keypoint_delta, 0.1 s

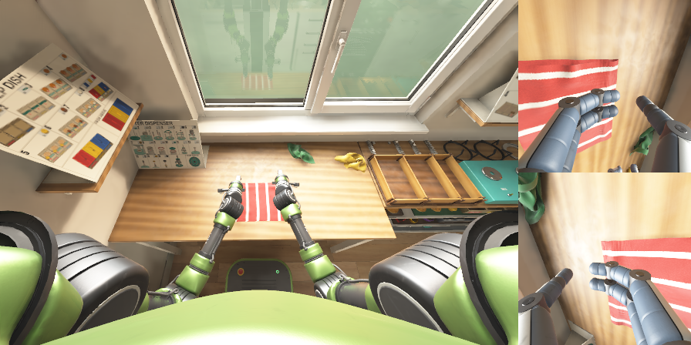R 109 828 446, 1 88 47, 0 47 -88, 26, tips 0 -55 146, 12 -11 135, -12 -14 134. L -106 826 410, 1 89 46, 4 -46 89, 26, tips 0 55 145, 12 11 136, -12 12 135. Base. Head 0 58. Camera 1708, 0 85 53, 100 0 0

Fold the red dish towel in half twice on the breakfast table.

R503501489491479523500489529t500500500i500499500m500499500 L499500477513479524504493523t500501500i500500500m500500500 B500500500
